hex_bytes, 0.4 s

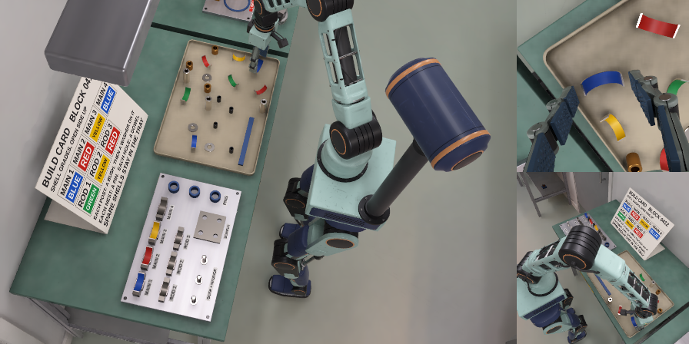R 159 1580 1155, 0 100 0, -45 0 -89, 67. Base. Camera 1641, 9 90 42, 100 -10 0

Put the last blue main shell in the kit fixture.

7FB7FB8A3800800800848800800800
